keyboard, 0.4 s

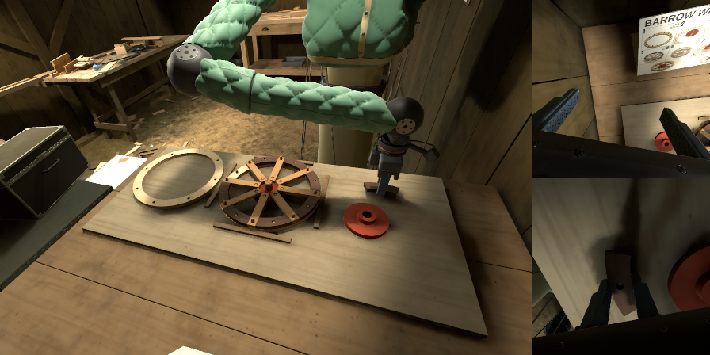R 279 494 515, 0 100 0, -34 -1 -94, 28. L 274 101 37, -6 98 -19, -79 7 61, 110. Camera 531, -6 64 76, 100 9 0

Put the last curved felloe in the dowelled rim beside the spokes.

R> a44 r39 w13 i1 q7 x28
